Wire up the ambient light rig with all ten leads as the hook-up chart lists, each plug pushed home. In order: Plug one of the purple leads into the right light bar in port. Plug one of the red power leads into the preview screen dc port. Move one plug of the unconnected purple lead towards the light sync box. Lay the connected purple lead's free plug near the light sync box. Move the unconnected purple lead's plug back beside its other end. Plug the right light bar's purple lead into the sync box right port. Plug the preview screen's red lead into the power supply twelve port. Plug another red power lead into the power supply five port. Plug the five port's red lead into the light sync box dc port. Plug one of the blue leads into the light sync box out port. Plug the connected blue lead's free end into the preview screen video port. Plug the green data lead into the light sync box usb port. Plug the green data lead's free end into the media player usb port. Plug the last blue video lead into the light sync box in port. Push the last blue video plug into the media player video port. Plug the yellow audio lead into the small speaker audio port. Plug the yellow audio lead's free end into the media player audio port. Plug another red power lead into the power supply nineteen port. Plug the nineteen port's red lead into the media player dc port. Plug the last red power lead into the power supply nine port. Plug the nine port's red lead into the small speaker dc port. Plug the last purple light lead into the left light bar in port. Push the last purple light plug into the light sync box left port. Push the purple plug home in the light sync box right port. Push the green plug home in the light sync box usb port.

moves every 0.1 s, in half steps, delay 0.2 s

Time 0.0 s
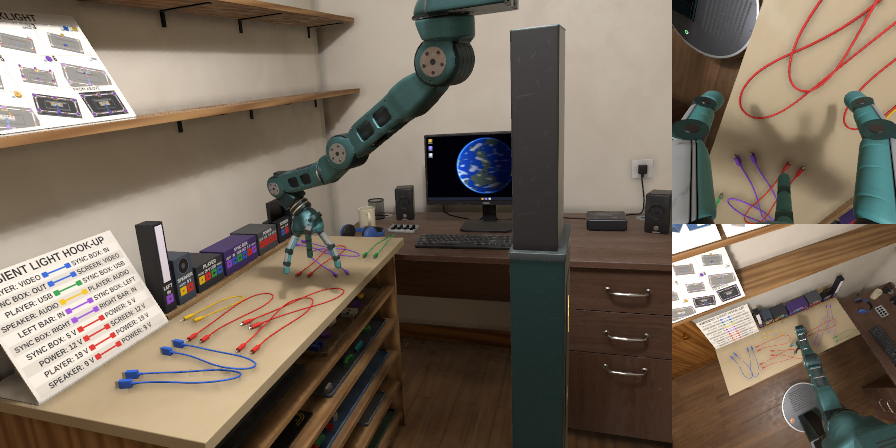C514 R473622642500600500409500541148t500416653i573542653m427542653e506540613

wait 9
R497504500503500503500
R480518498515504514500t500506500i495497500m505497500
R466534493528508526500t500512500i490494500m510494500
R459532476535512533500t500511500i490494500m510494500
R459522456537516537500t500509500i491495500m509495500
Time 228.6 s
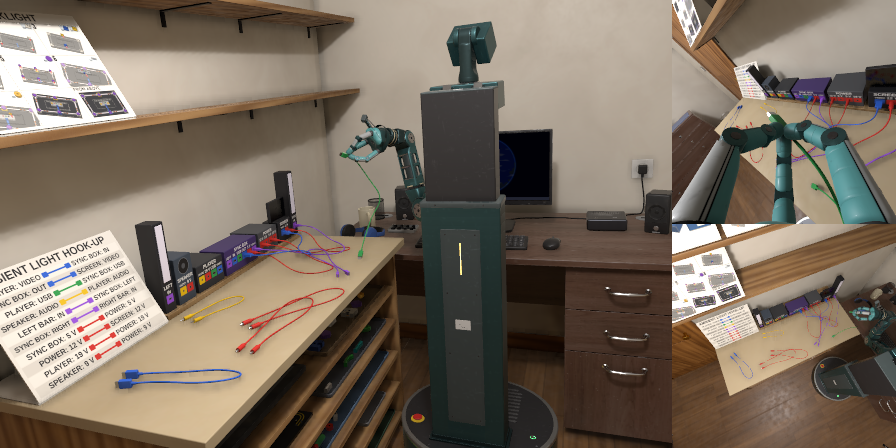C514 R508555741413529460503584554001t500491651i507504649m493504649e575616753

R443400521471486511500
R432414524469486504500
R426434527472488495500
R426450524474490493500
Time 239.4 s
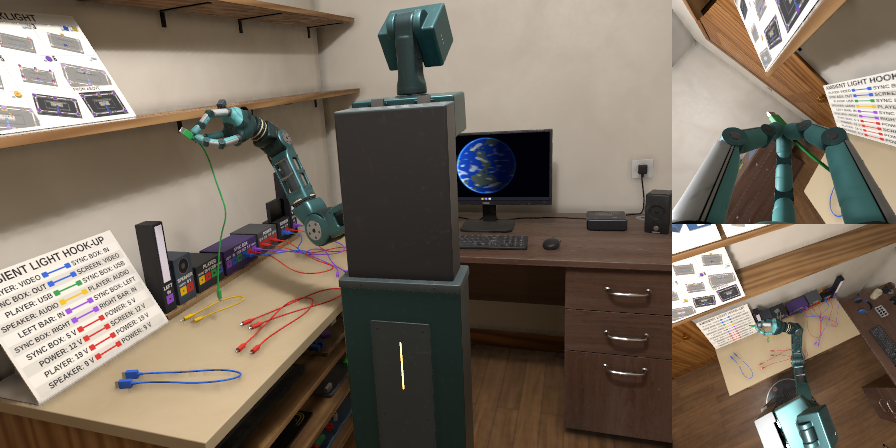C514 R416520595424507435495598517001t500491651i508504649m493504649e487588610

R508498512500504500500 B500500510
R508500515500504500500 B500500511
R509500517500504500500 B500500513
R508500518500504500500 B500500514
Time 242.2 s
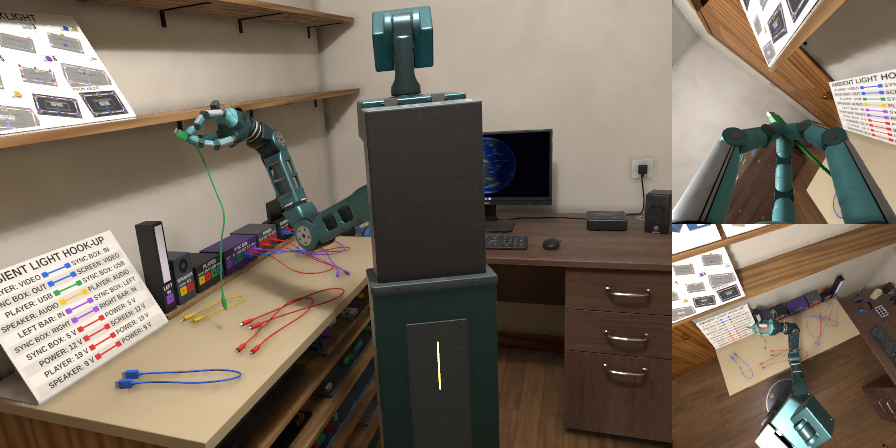C514 R414521590426507433494598517001t500491651i507504649m493504649e480591610

R519498542500510500500 B500500525
R520498540500510500500 B500500524
R519500539500510500500 B500500524
R517500540500510500500 B500500524
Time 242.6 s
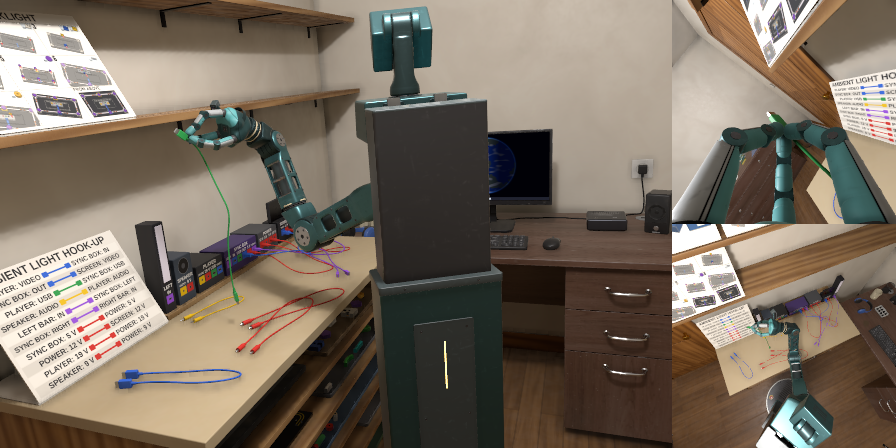C514 R414520590427507432494598517001t500491651i507504649m493504649e479591610

R519500539500510500500 B500500523
R519500539500508500500 B500500522
R519500539500508500500 B500500522
R517498538500508500500 B500500522
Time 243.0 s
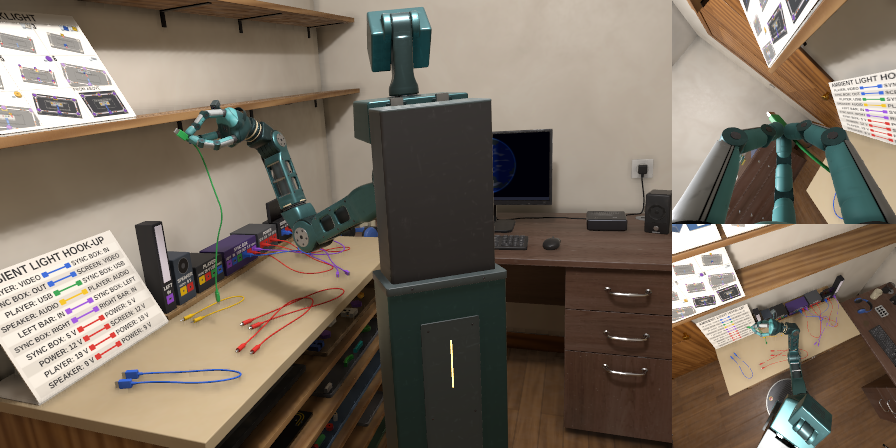C514 R414521590426507433494598517001t500491651i507504649m493504649e479592610

R516500536500510500500 B500500521
R516500536500510500500 B500500520
R517500535500508500500 B500500519
R516498533500508500500 B500500518
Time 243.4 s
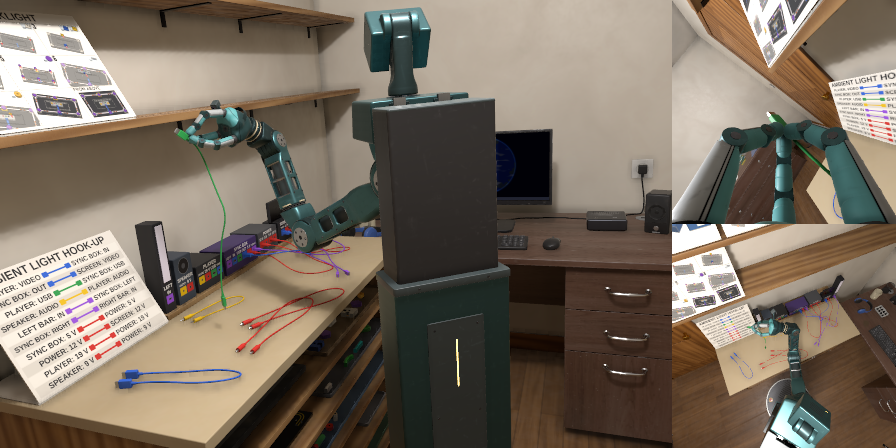C514 R414521591426507433494598517001t500491651i507504649m493504649e478592611

R514500532500508500500 B500500518
R515500531500506500500 B500500517
R514500529500506500500 B500500516
R512500528500508500500 B500500515
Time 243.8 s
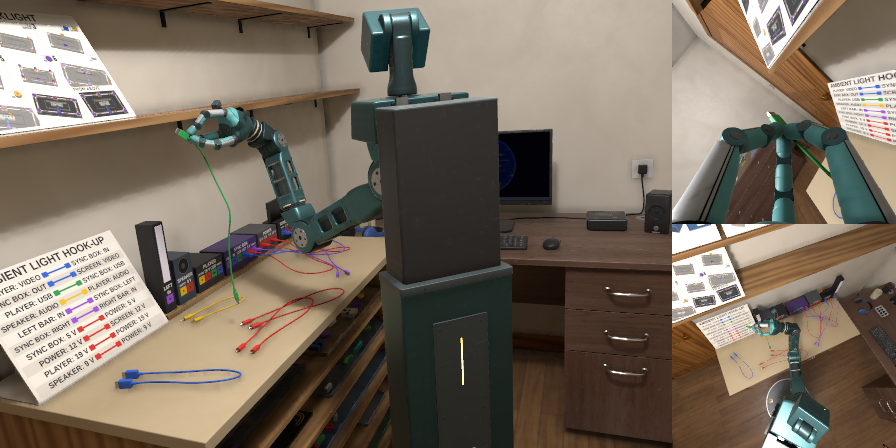C514 R414521591426507433494598516001t500491651i507504649m493504649e478592611

R512500525500506500500 B500500514
R512500525500506500500 B500500513
R511498524500506500500 B500500512
R509500522500506500500 B500500511
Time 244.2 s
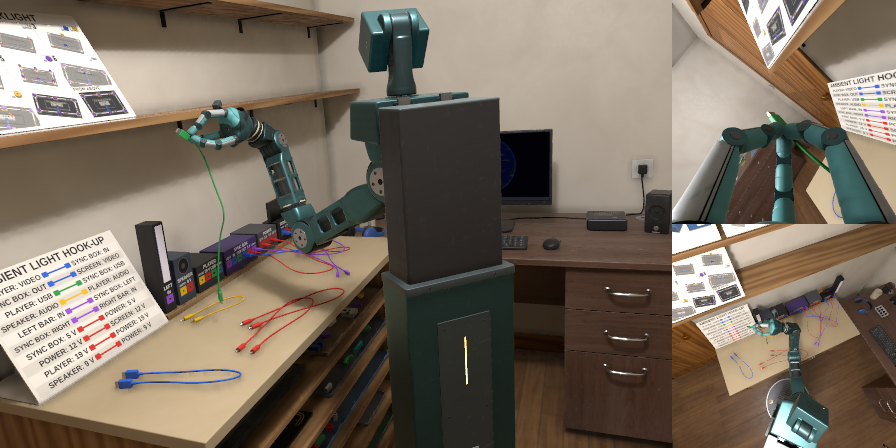C514 R414521592426507433494598516001t500491651i507504649m493504649e478593611

R509500519500504500500 B500500510
R508500518500504500500 B500500508
R508498518500504500500 B500500507
R508500515500504500500 B500500506
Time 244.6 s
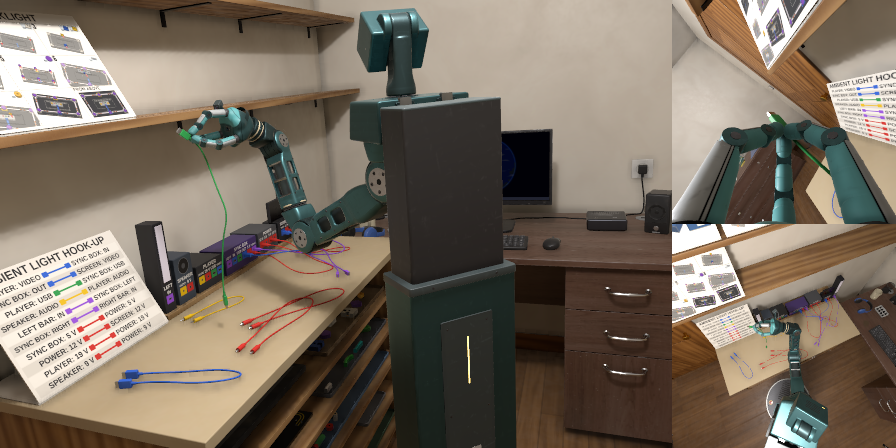C514 R415521592425507434494598517001t500491651i507504649m493504649e478593612

R506500511 B500500505
R505500510500502500500 B500500504
R503500508 B500500503
R503500506500502500500
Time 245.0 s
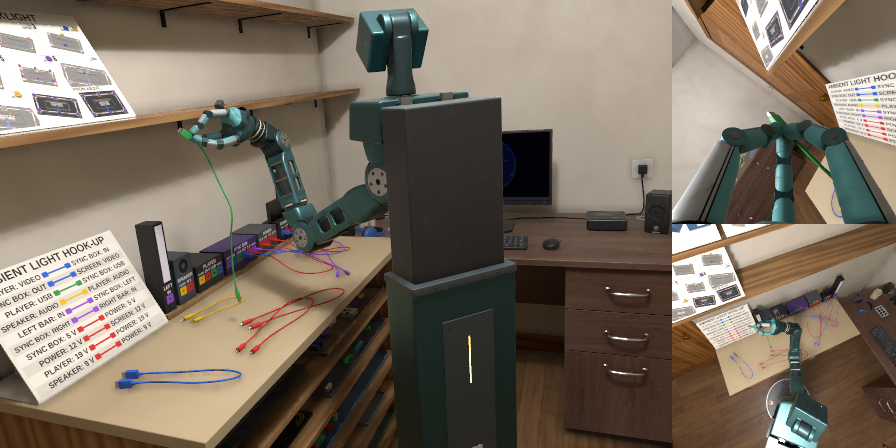C514 R415521593425507434494598517001t500491651i507504649m493504649e478593612

R503500506
R503500506
hold
R501498501
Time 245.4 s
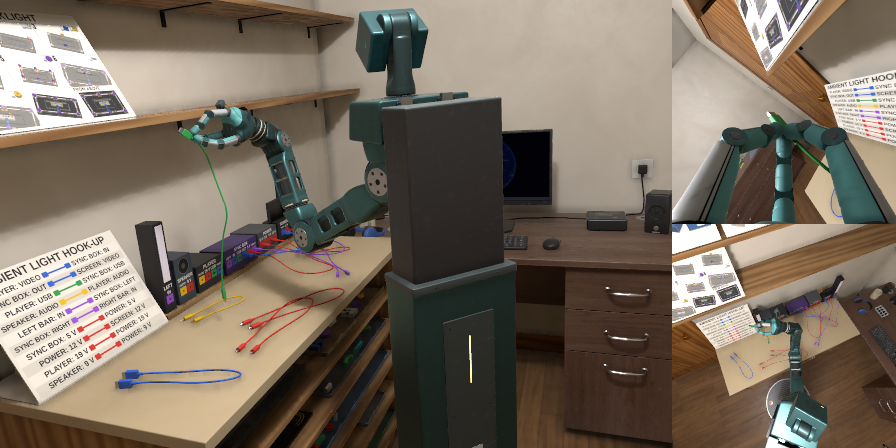C514 R415521594424507435495598517001t500491651i507504649m493504649e479593613

hold
hold
hold
hold
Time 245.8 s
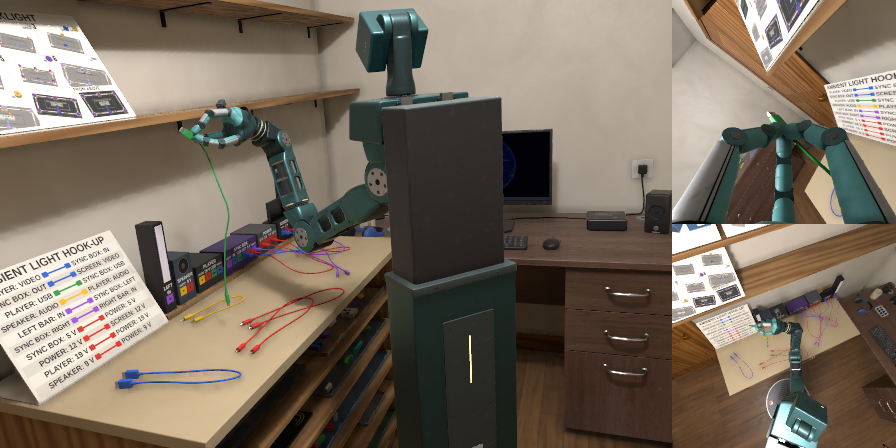C514 R416520595424507435495598517001t500491651i507504649m493504649e479593613

hold
hold
R494548500491498492500
R490598502484498485500
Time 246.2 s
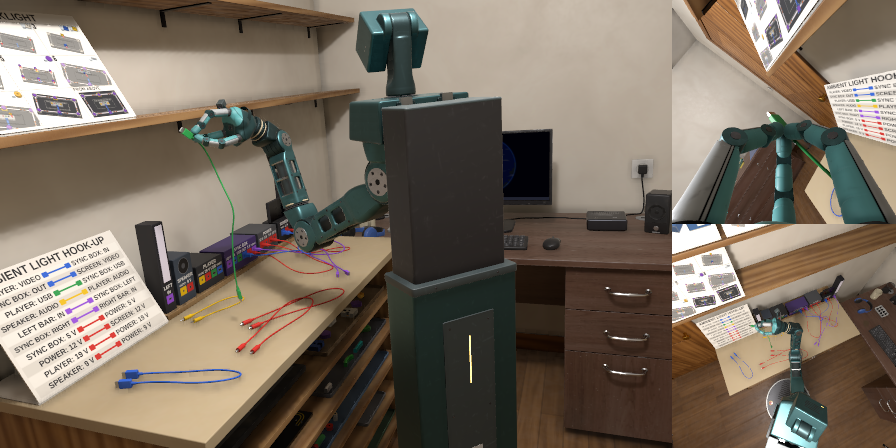C514 R416520595424507435495598517001t500491651i507504649m493504649e479593613

R493616510479500481500
R501612520479504481500
R514600540481510482500
R528588558484516485500
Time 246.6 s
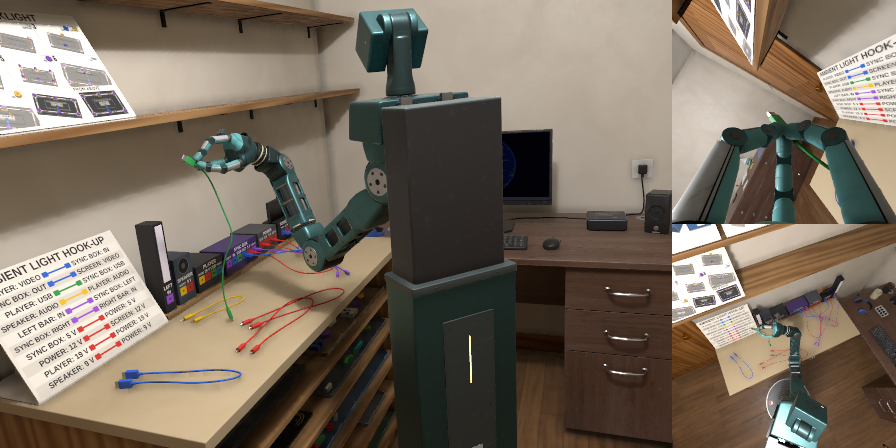C514 R414540596425507434505600504001t500491651i507504649m493504649e484604607

R538576571490524491500
R541568576499532499500
R540556575510540507500
R537548569517546511500
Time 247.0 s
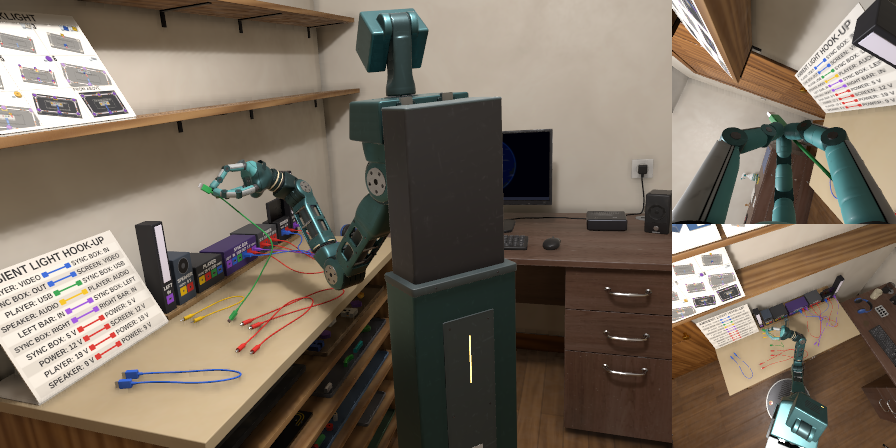C514 R420559610417507445513599493001t500491651i508504649m493504649e497617602

R534542561523548510500
R532540557526546510500
R531540555526546507500
R529540554526546507500
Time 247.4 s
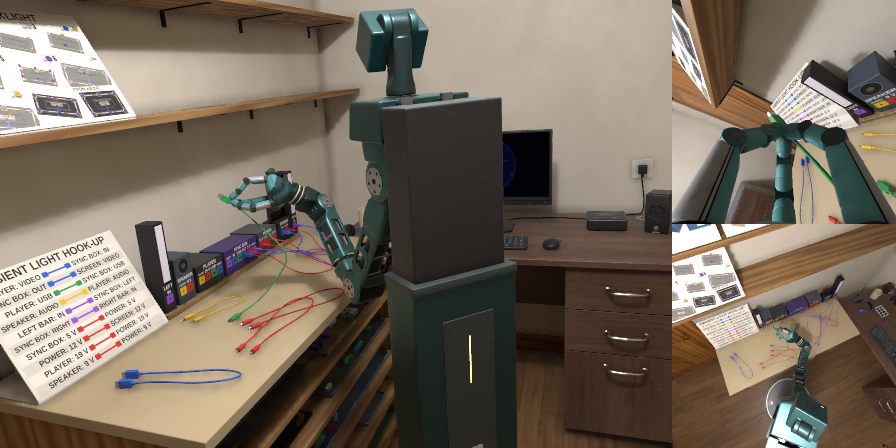C514 R428569625403506477505600503001t500491651i507504649m493504649e509625596

R528540553527546506500
R525540553528546502500
R523542551528546499500
R523544551528546496500
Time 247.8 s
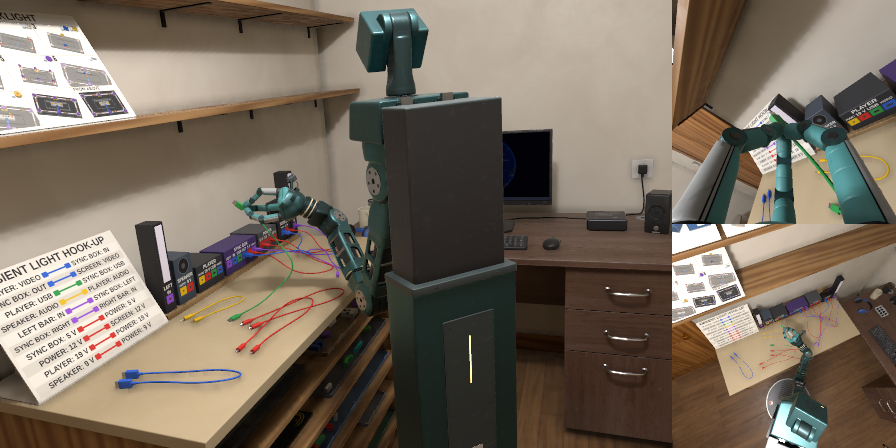C514 R434578638401502512504598522001t500491651i507504649m493504649e516630587

R522544553528546493500
R519544556528544490500
R514542556529542489500
R511542559529542486500
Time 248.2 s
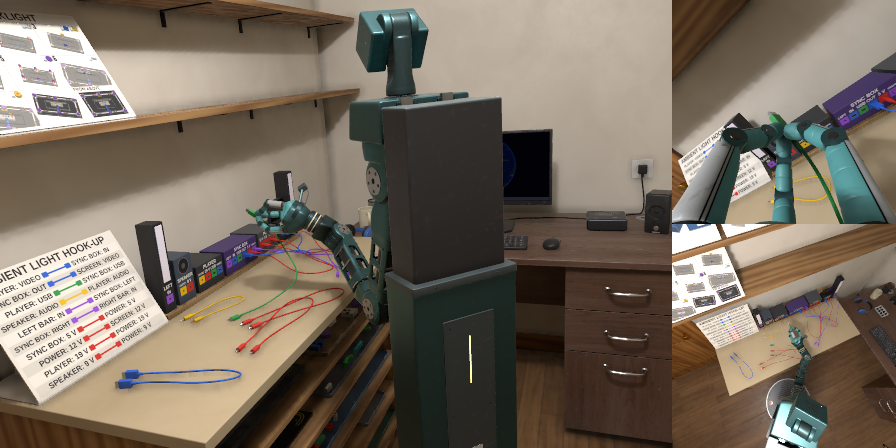C514 R439587650411499545518591538000t500491651i507504649m493504649e520633579

R507544561530542482500
R503546562530540479500
R497546565530540476500
R491546565530538473500
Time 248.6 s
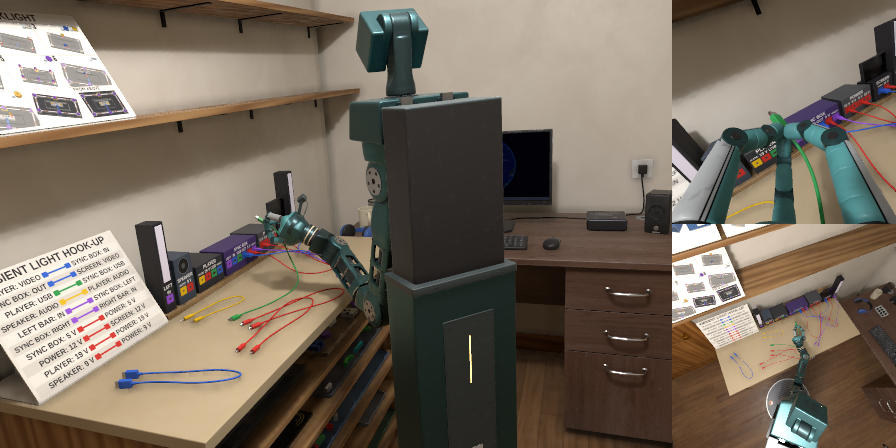C514 R442597664429495570541577548000t500492651i507504649m493504649e520634577

R487546567530534470500
R483548569527532468500
R477552569525532464500
R467554568525528461500
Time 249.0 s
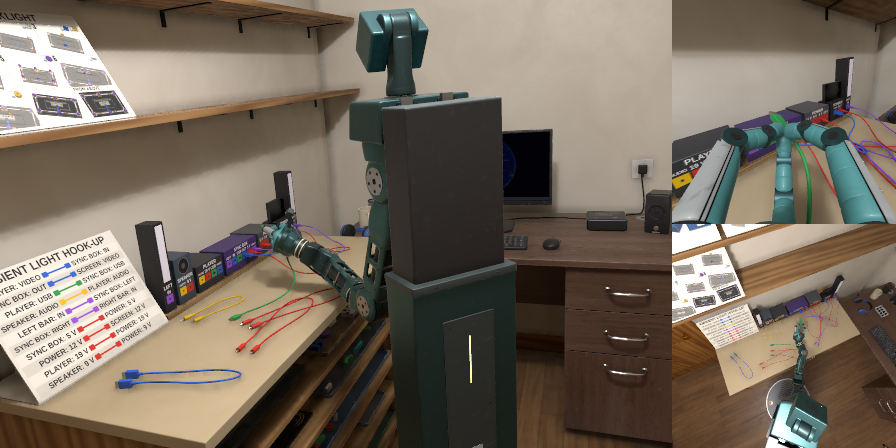C514 R441606679448490585568555548000t500492651i507504649m493504649e517632581

R454560561522522458500
R440564553517516455500
R435564541507508460500
R433560531496500469500
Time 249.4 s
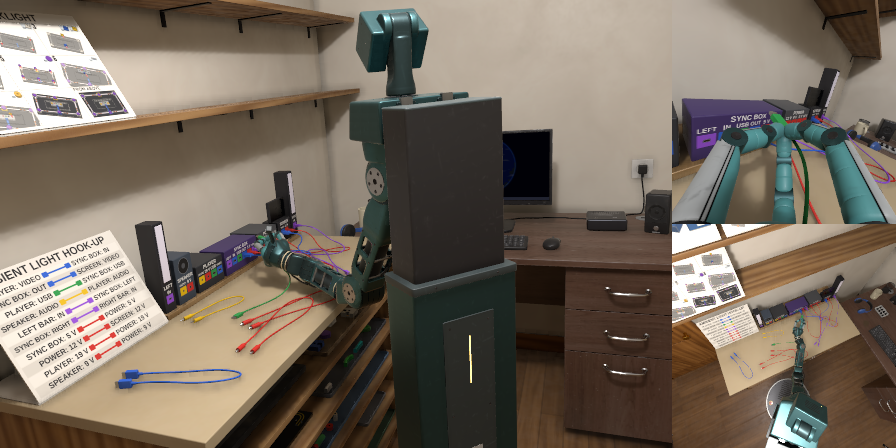C514 R433619693462487592588524540000t500492651i507504649m493504649e508626592

R443556524486496476500
R454546517484496482500
R475528510487498491500
hold
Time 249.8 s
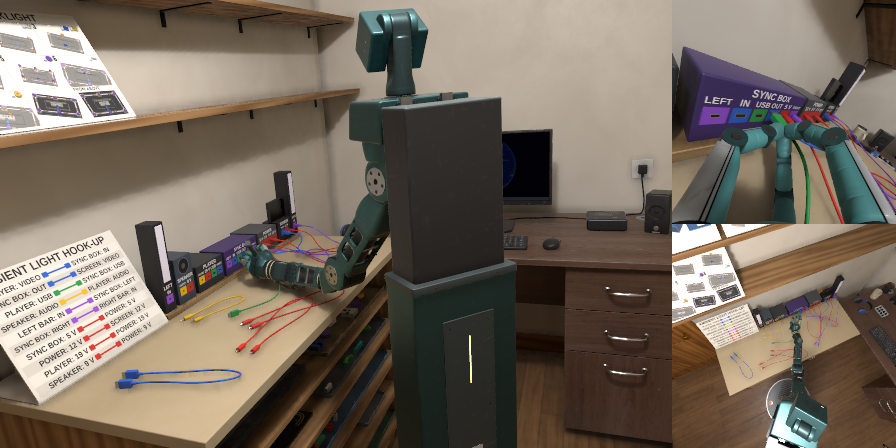C514 R420632700461498592592505539000t500492651i507504649m493504649e498617602

hold
hold
hold
R500500503499496501500
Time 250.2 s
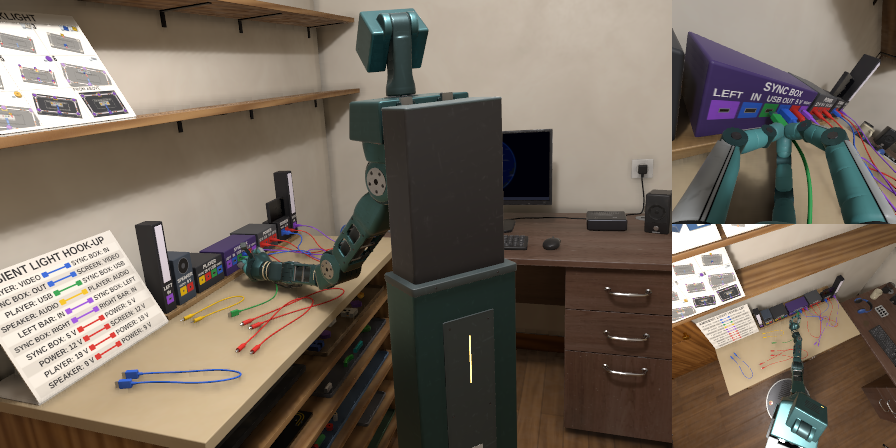C514 R417634700461503592592505539000t500492651i507504649m493504649e495614604

R500498503496494502500
R502498504493492502500
R502500504492492503500
R502500504492492503500
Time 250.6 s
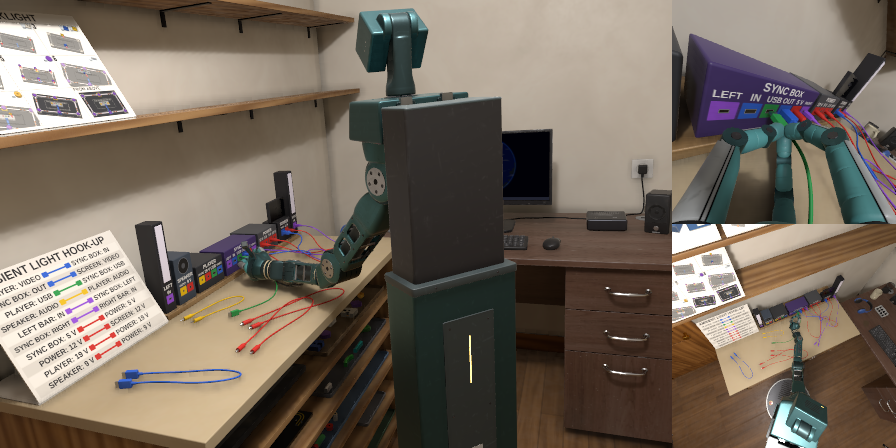C514 R417634701458504591591506542000t500492651i507504649m493504649e495613605

R503500503493492502500
R504498504493492502500
R503498503493492502500
R497500503494494500500
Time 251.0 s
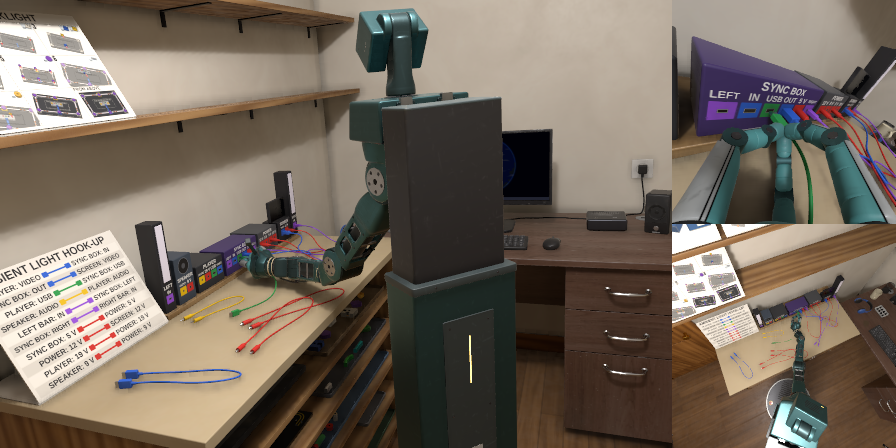C514 R418634702452509587588510547000t500492651i507504649m493504649e497613607

R493502505
R490500505
R489500503
R486498503
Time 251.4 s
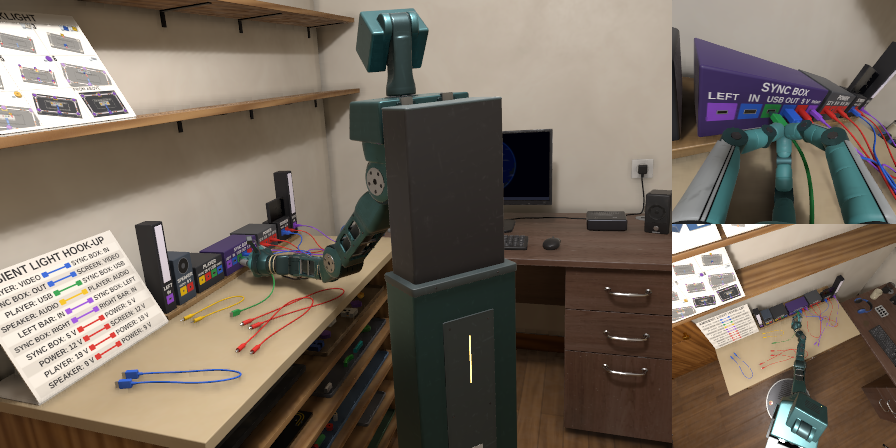C514 R417634703449512586586512549000t500492651i507504648m493504649e497611609

R485500505
R480500506t500491503
R475498507501498501500t500484504
R496504502500500500500t500479506
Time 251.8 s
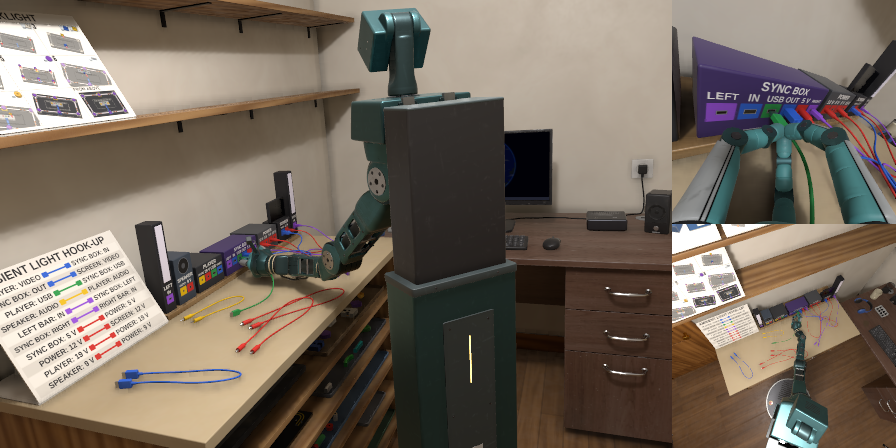C514 R417635703450512586586512549000t500493650i507504648m493504649e495609610

Rt500488503
Rt500503500
R497496500t500511498
hold
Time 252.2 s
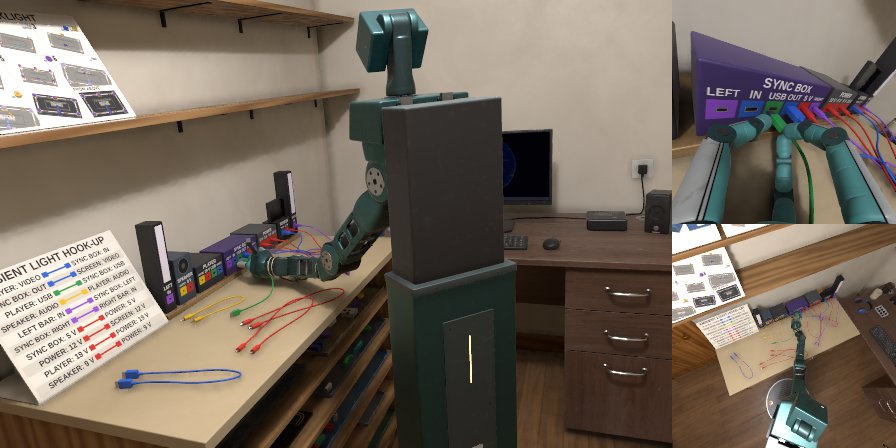C514 R416636703451512586587512548012t500474655i507504648m493504648e495609610

R499498501
hold
R503500500t500506497
R508498497t500509496
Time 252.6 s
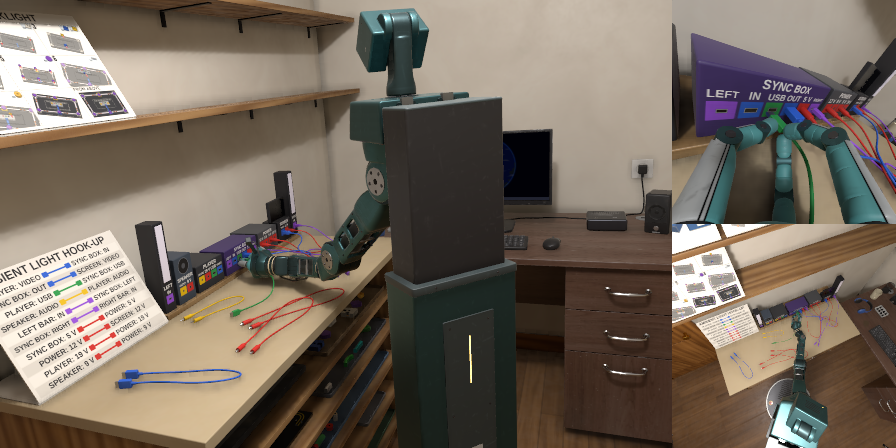C514 R417636703450512586587513549006t500483654i507504648m493504648e495609610

R513500495t500511494
R513500495t500509495
R508500497t500506497
Rt500502499
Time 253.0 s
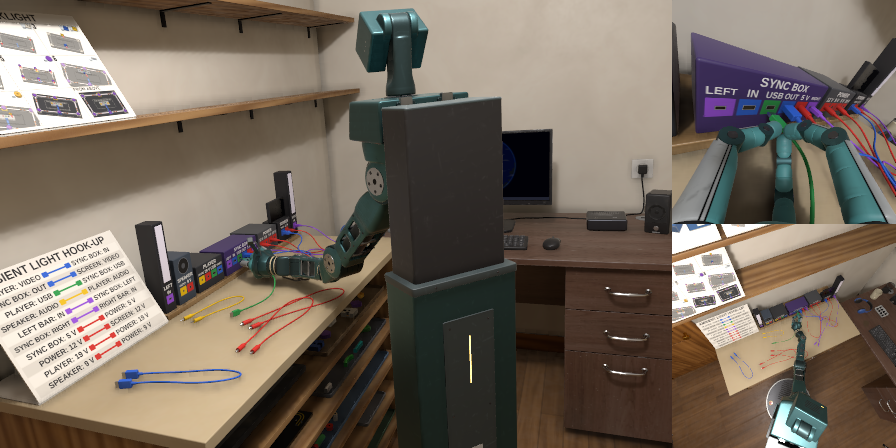C514 R418636702450512586586513549002t500489651i507504648m493504648e497611609

hold
hold
R499500499501502499500
R497498497506504497500
R496498499510506495500
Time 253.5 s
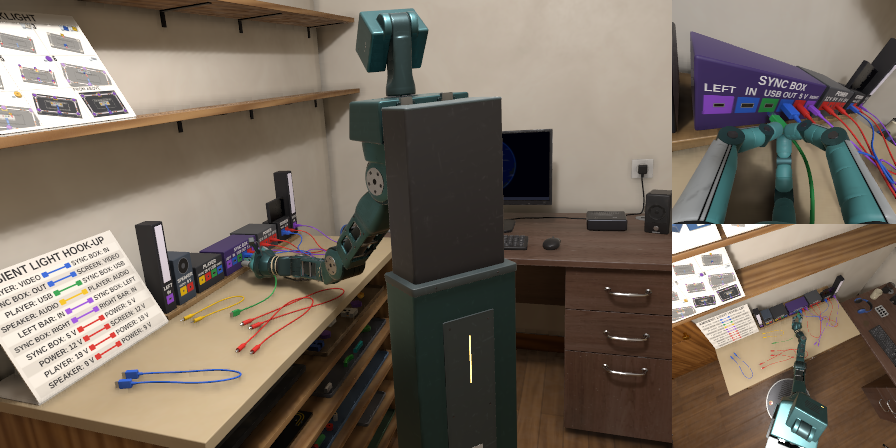C514 R419635702450512586586512549002t500489650i507504648m493504648e498612608

R496498499510508495500
R494498497508508494500
R494498497508508494500
R496498499510508495500
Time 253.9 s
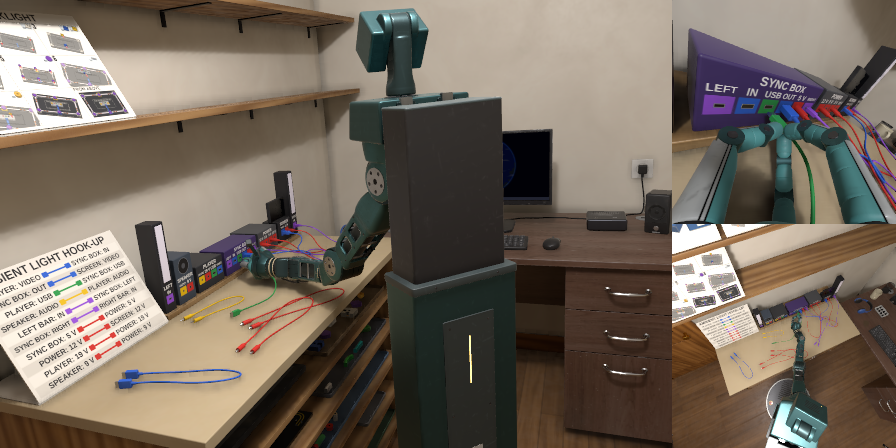C514 R418635702454508588589507545002t500489650i507504648m493504648e497613607

R496498499510508495500
R494498500508506497500
R492500503
R490500505500502500500
